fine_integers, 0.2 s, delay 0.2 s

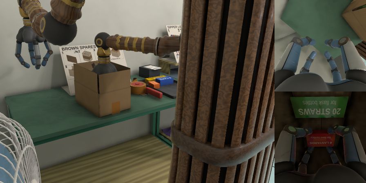R 548 28 860, -1 -1 -100, -72 -69 1, 79, tips 0 -50 178, 49 -1 178, -2 49 178, -50 1 178. L 744 293 1034, 7 -2 -100, -9 -100 1, 50, tips 0 35 179, 35 0 179, 0 -35 179, -35 0 179. Base. Camera -439 622 1296, 73 -59 -33, -63 -78 1
54754,2847,86003,28811,-12288,-127,7906,0,-4954,17832,4879,-144,17839,-195,4913,17816,-5030,146,17839,74368,29285,103357,31229,-1405,1095,5037,0,3472,17893,3509,16,17898,1,-3524,17863,-3495,-10,17888,0,0,0

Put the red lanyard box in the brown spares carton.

54786,2637,84479,28901,-12296,-21,6403,0,-4326,17671,3878,630,17538,598,4006,17531,-3932,-634,17538,74384,29292,103345,31236,-1408,1079,5087,0,3469,17895,3556,45,17927,-6,-3525,17908,-3461,-10,17875,-3,-1,-1
